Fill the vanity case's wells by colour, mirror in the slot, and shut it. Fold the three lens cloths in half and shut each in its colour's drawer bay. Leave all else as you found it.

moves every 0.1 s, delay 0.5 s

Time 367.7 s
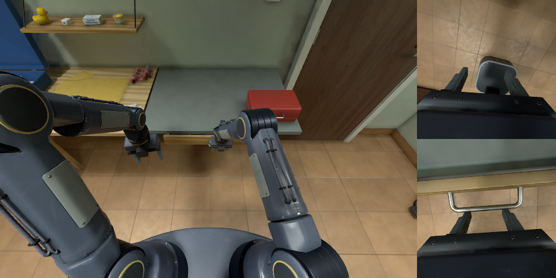C552 R516711395500596527600499501064e534593332 L443655342500600500598500518077e435540287 E500552

R500499504
R500499504
R500499503
R500499503
R500499503
R500499503
R500499503
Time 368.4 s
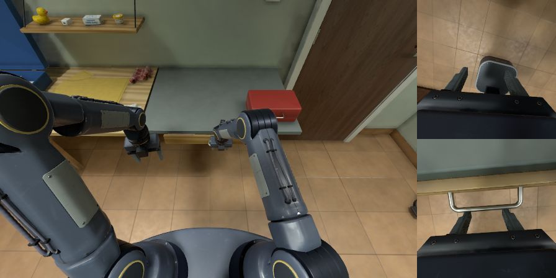C552 R516711396500596527600499501064e534594333 L443655342500600500598500518077e435540287 E500552

R500499504
R500499504
R500499503
R501499503
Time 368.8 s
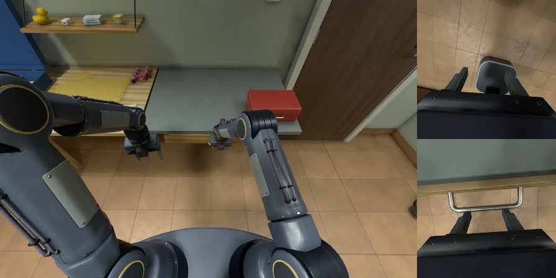C552 R516711397500596527600499501064e535595333 L443655342500600500598500518077e435540287 E500552

R501499503
R500499504
R500499505
R500499499
